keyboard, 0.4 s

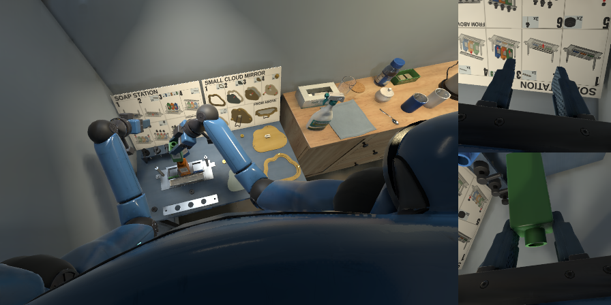R -225 656 358, -68 72 -14, 16 -4 -99, 44. L -367 626 455, 4 72 69, -100 0 5, 48. Base. Camera 902, 0 89 45, 100 0 0

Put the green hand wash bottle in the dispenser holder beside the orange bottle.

R> a52 f67 s22 i2 q3 l3 x11
